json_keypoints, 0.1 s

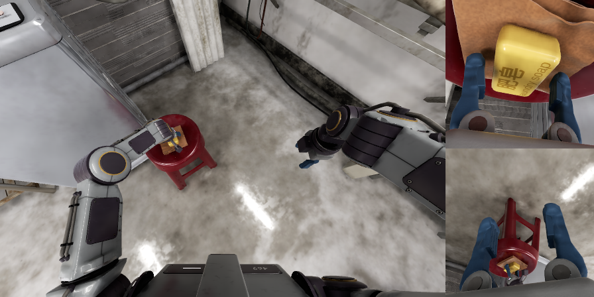R 360 -240 712, 0 0 -100, -100 0 0, 48. L 543 264 450, 31 15 -94, -43 90 0, 70. Base. Head 0 69. Camera 216 0 1132, 36 0 -93, 0 -100 0
{"right": {"points": [359.6, -239.6, 831.8, 394.2, -239.8, 711.9, 325.7, -239.7, 711.7]}, "left": {"points": [505.2, 245.8, 562.9, 523.1, 304.1, 450.2, 561.9, 223.1, 450.2]}, "base": [0.0, 0.0, 0.000], "head": [0.002, 1.200]}

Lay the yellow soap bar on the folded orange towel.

{"right": {"points": [359.6, -239.3, 831.8, 394.2, -239.6, 711.9, 325.7, -239.5, 711.7]}, "left": {"points": [482.4, 233.9, 607.8, 500.1, 293.0, 495.5, 539.0, 212.0, 494.9]}, "base": [-0.2, 0.2, 0.000]}
